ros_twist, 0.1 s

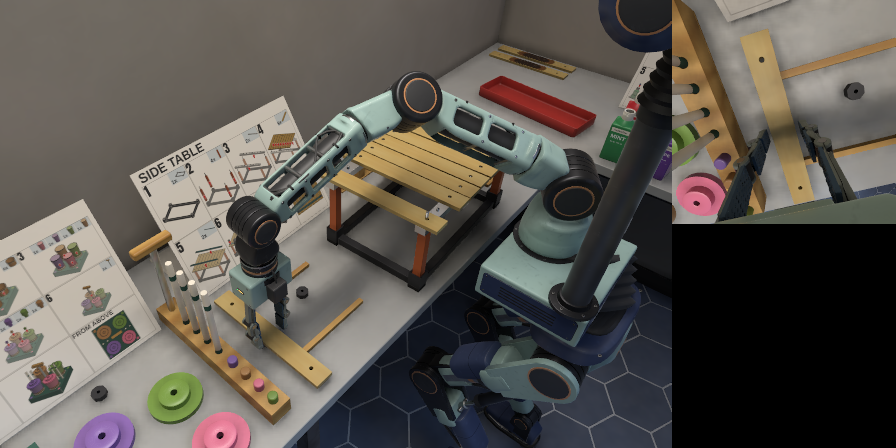R 345 527 36, 0 0 -100, -1 -100 0, 52. Base. Camera -172 908 880, 49 -55 -67, -75 -67 0

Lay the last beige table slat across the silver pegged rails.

twist: {linear: {x: 0.000, y: 0.000, z: 0.000}, angular: {x: 0.00, y: 0.00, z: 0.00}}
gripper: {position: 0.012}
cmd_vel: {linear: {x: 0.000, y: 0.000}, angular: {z: 0.00}}
